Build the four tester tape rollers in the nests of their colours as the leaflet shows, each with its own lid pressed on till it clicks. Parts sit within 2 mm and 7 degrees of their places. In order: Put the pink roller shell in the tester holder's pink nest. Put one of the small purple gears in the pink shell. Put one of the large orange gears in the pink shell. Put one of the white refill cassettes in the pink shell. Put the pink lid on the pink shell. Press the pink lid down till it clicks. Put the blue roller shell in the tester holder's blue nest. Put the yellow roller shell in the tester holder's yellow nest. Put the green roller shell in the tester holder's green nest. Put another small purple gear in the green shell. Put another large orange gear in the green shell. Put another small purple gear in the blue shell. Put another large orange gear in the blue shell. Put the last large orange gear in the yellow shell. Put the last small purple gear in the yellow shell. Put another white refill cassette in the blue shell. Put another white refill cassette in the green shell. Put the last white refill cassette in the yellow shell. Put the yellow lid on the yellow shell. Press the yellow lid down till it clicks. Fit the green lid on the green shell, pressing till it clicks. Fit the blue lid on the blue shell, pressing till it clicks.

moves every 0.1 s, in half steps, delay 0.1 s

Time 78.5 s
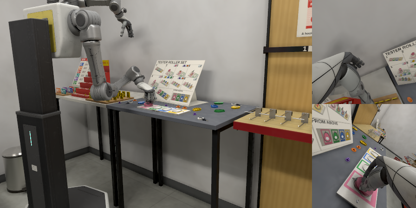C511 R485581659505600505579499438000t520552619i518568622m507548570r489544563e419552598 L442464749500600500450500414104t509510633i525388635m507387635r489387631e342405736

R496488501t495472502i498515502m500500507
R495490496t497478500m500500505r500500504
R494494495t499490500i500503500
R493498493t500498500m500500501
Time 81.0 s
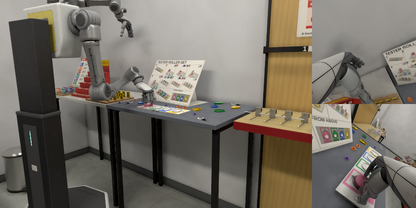C511 R483582658504600505579500438021t515524622i517575624m507547580r489543571e418552597 L442464749500600500450500414104t509510633i525388635m507387635r489387631e342405736

Rt500505499m500500497r500500497
Rt500506499i501493498m500500496r500500497
Rt500507499i501492498m500500497r500500497
Rt500508498i501491497m500500497
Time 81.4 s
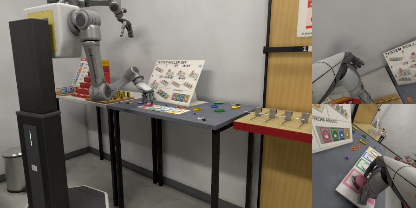C511 R483582658504600505579500438021t515524622i518574624m507547576r489544568e418552597 L442464749500600500450500414104t509510633i525388635m506387635r489387631e342405736

R497496500t500509498i501490497m500500497r500501497
R497494500t501510498i502489497m500500497e509500499
Rt501511497i502489496m500501497r500501498
Rt501511497i502488495r500501498
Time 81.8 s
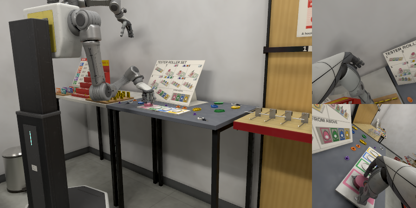C511 R483582658504600505579500438020t515524623i518574624m507547572r489545564e418552597 L442464749500600500450500414104t509510633i525388635m507387635r489387631e342405736

Rt501512497i502487495m500501498r500501498
Rt501513497i502486495m500500498r500501498
Rt501514497m500500498r500501498
Rt501514497
